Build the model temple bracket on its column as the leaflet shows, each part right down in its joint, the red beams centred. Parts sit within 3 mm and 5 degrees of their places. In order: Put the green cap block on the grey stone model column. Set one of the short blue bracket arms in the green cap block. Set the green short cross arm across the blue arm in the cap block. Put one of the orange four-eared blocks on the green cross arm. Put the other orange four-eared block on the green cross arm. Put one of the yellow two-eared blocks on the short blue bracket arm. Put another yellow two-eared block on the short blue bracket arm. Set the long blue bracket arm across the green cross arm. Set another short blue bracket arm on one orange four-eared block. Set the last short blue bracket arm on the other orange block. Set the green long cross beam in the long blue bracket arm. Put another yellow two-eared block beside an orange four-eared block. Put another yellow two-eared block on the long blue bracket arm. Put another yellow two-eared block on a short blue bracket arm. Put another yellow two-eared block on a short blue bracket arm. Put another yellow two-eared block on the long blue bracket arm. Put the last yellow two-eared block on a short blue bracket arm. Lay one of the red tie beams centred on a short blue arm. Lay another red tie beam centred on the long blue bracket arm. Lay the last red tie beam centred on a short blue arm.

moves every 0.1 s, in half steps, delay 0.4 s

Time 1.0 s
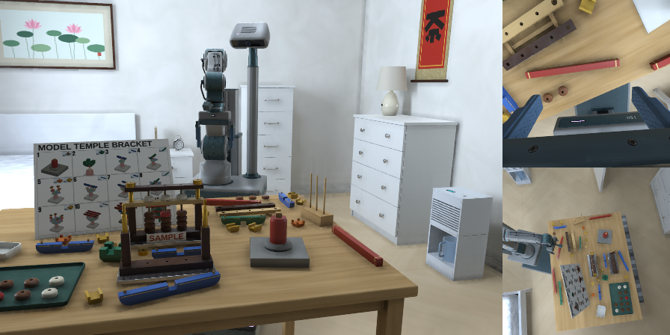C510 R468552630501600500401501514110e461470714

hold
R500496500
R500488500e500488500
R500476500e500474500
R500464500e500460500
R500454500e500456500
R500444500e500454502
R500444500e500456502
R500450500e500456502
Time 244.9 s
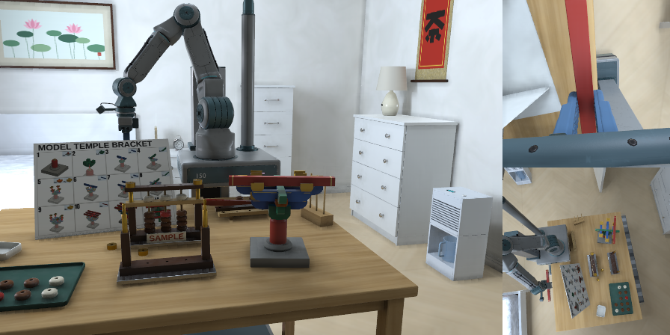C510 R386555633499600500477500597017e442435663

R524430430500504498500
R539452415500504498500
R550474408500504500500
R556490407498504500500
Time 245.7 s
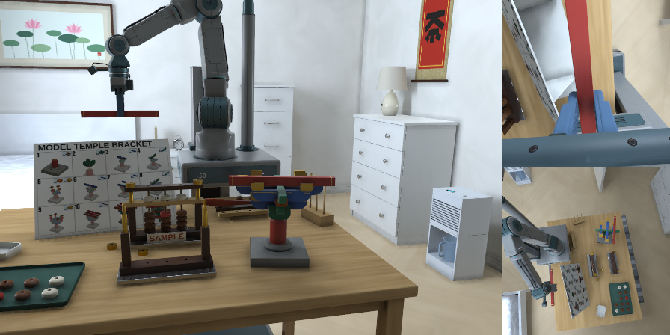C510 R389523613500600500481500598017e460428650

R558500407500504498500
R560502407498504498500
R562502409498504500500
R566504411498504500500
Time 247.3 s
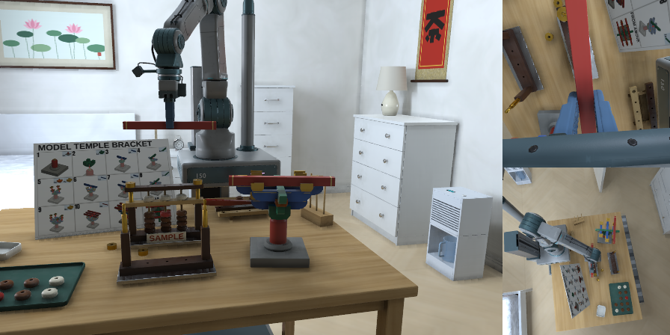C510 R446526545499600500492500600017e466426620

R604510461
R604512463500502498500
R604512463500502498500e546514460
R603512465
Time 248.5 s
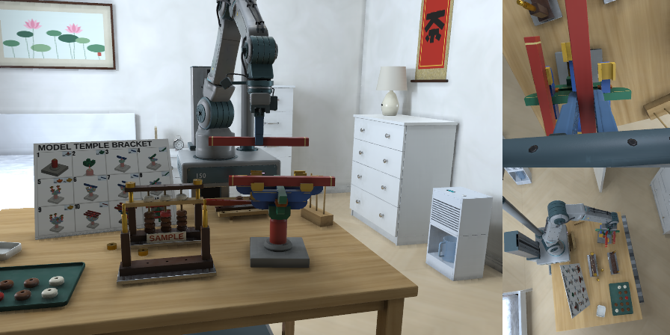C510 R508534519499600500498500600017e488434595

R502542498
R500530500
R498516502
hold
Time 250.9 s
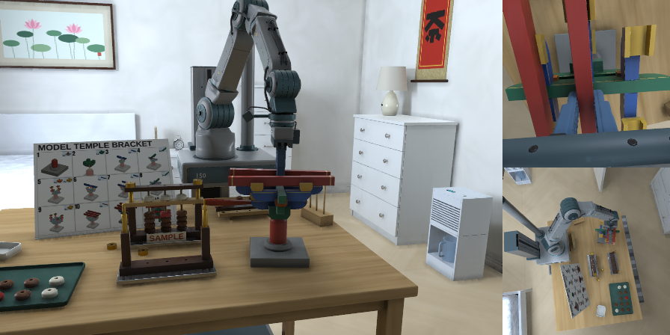C510 R520554514499600499498501600017e499443583

R498490500
R500492500500502500500
hold
hold
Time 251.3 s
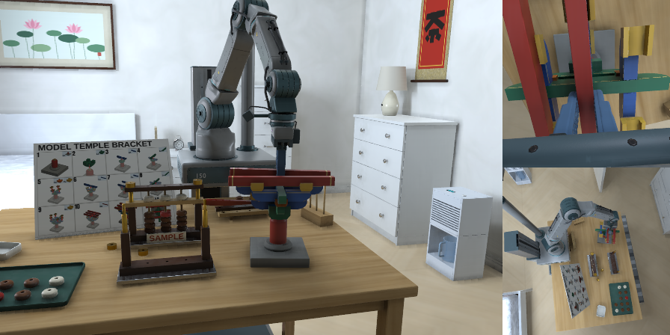C510 R520553515499600500499500600017e499443583

hold
R498500502500500498500
R498500502498500496500
R498502502498500496500
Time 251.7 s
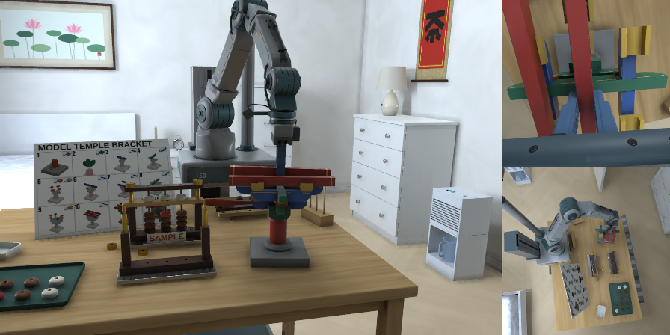C510 R520552515499600500499500600017e498442584

hold
R500502500
hold
hold
hold
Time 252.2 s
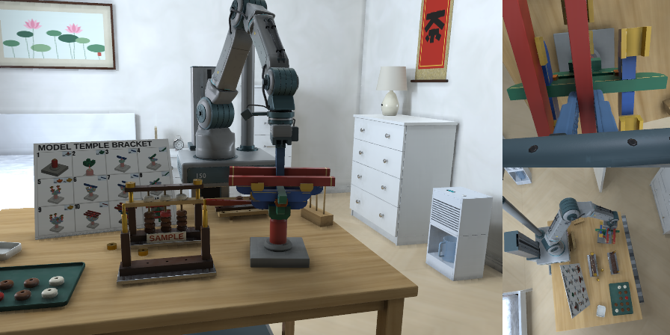C510 R520552515501600499499501600017e497442584

R500502500
R500506500
R500508500
R500506500
R500506500
R500506500
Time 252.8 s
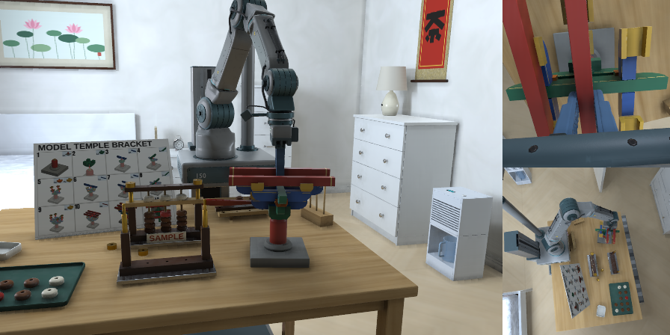C510 R520553515501600499499501600017e497442584

R500506500
hold
hold
hold
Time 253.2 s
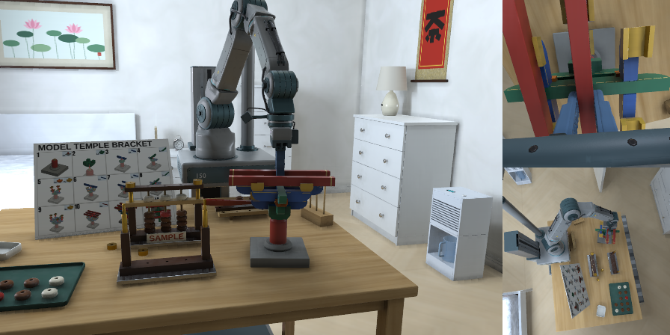C510 R520554515501600499499501600017e498442583

R500502500500500500517
hold
hold
hold
hold
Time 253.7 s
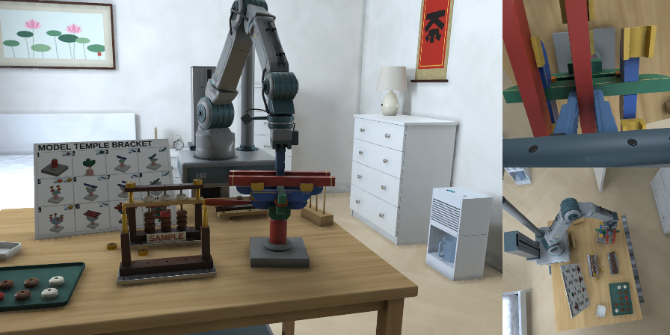C510 R520555515501600499499501600017e498443583

hold
R500494500
R500482500e498482500
R498464500e500466498
R498452500e500454500
R500452500e500454502
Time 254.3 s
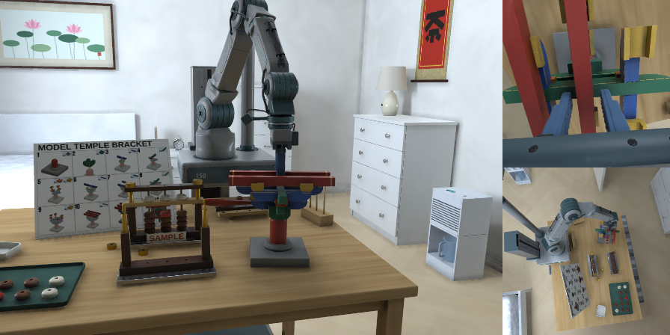C510 R520555515501600499499501600034e498443583

R500458500e500458498
R500470500e502466496
hold
hold
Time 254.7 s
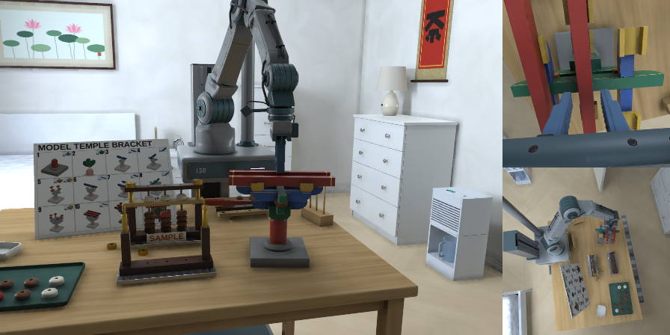C510 R520548515501600499499501600034e498437583

hold
hold
hold
R500500500 B498500500
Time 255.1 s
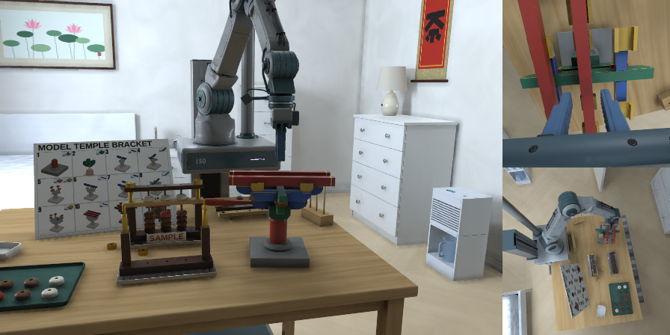C510 R520542515501600499499501600034e498430583

B490500500
B478500500
B464500501
B453500502
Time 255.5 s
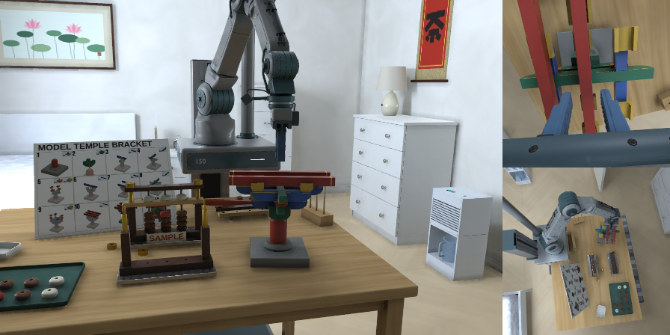C510 R520542515501600499499501600034e498430583

B443500502
B437500502
B433500501
B432500501
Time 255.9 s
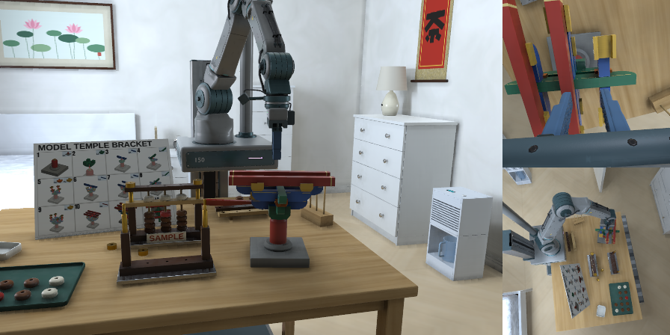C510 R517542525501600499500501600034e496430590

B434500501
B439500501
B447500500
B458500500
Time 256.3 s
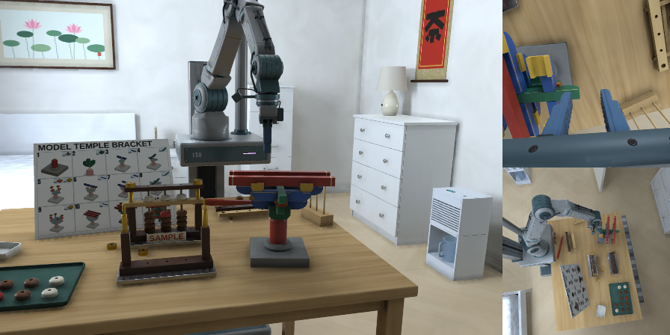C510 R512542550501600499499501600034e491430615

B470500500
B483500500
hold
hold
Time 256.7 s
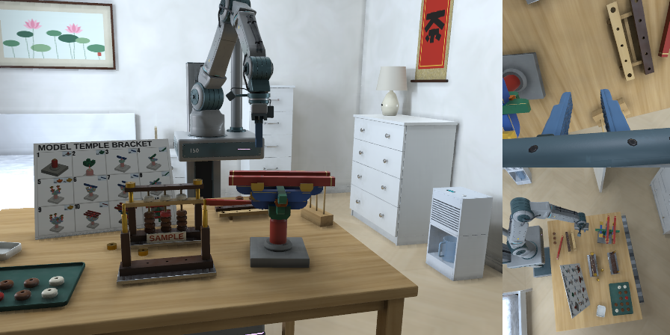C510 R507542574501600499499501600034e485430639

hold
hold
hold
hold
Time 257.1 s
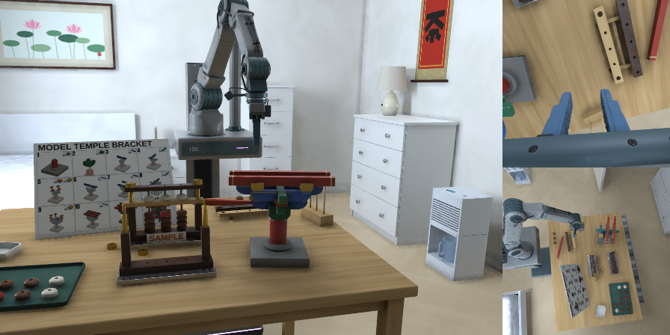C510 R506542580501600499499501600034e484430648

hold
R495504510
R490510519
R485516531
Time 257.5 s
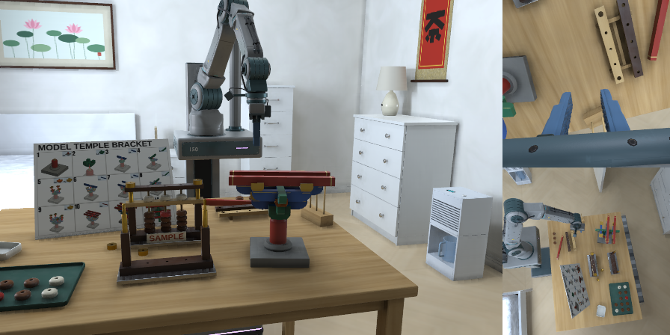C510 R505542579501600499499501600034e484430647

R481522538500502500500
R476528548
R471532556500502500504
R466538565500502500500
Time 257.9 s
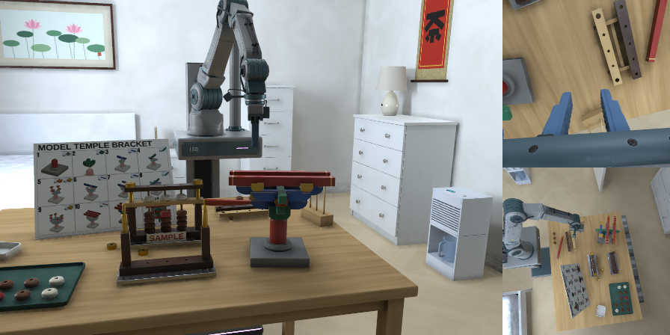C510 R504544582501600499499501600034e483430648

R462542573500504500500
R459548579
R457552581502504500500
R457558579502506502500
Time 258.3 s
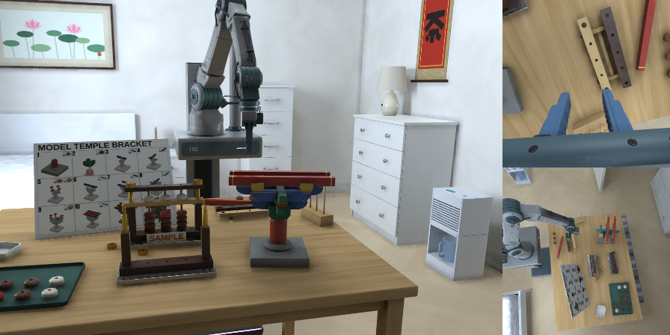C510 R499550592501600499501501600038e481427651

R457562575500506502500
R462570571500504500500
R466578565500504500504
R471584554502506500500
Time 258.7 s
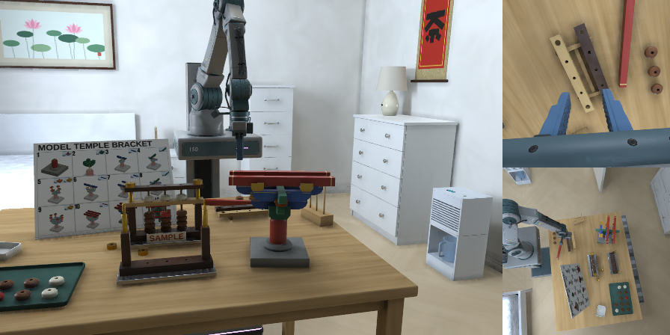C510 R491560608501600499503501600038e479425653

R478584542
R485578531500504500497
R488572525
R490562519
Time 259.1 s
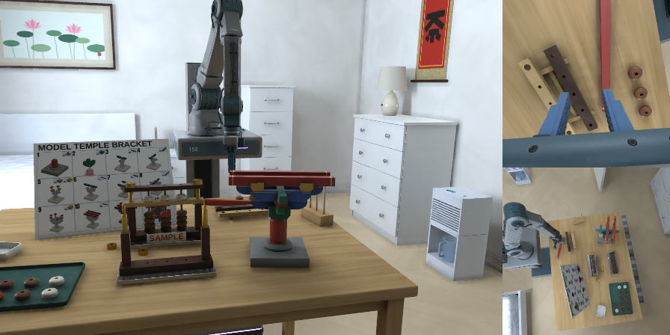C510 R483575622500600499507501600042e478429646

R493552515
R495540510
R499530508
R500516504
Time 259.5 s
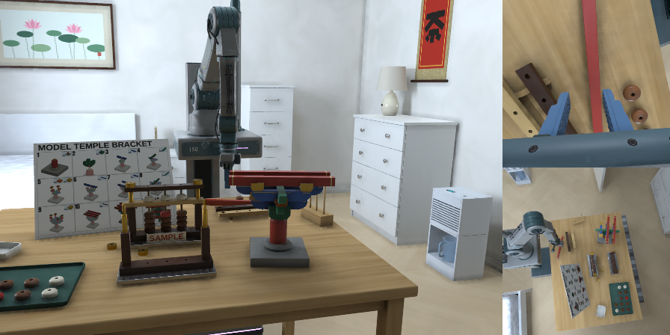C510 R480591629500600499509501600039e476442628

hold
R500500500
R500500500
R500502500500500500503
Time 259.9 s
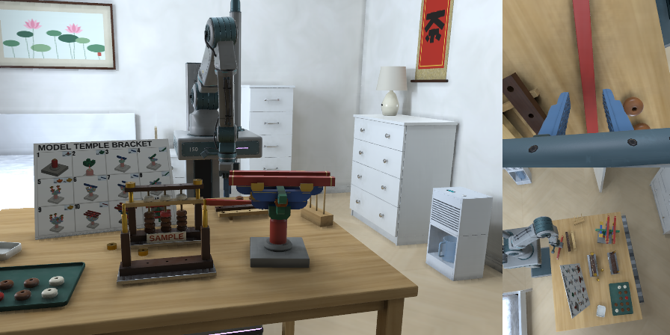C510 R480599631500600499509501600039e475452619

R500508502
R500516504502500500493e511518491
R499522506e513524487
R500524504e509528485
R500524502e504528482
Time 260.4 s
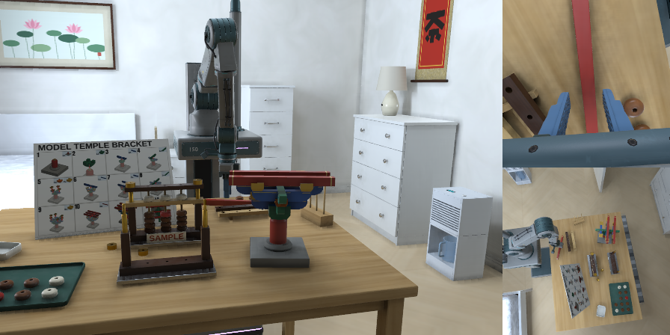C510 R480599631500600499509501600042e474453618

R500524498e501526484
R500520500e501522488
R500514500e501516490
R500508500e501508494
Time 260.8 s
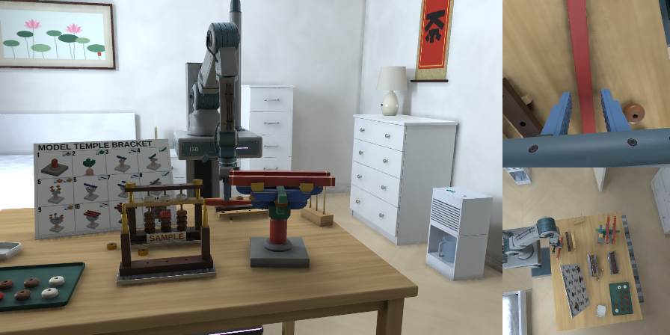C510 R480603632500600500509500600035e476457616

Re500504498
hold
R500498500500500502493
hold
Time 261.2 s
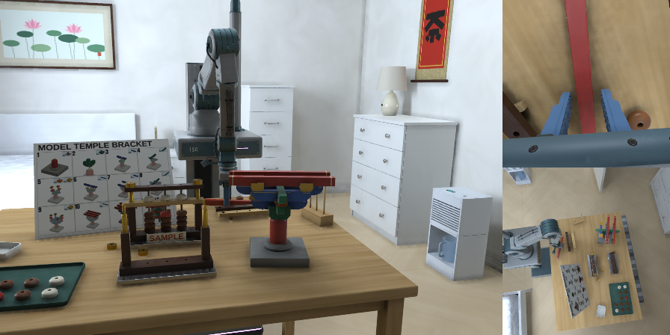C510 R480607631500600500509500600035e477462613

hold
hold
hold
R500500500500500500493
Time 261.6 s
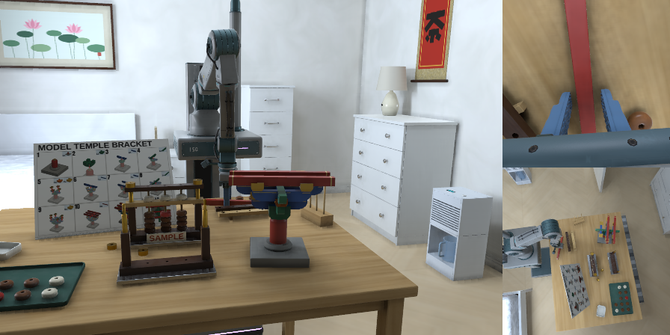C510 R480607631500600500509500600035e477463613

hold
R500500500500500500493
hold
R500500500500500500493
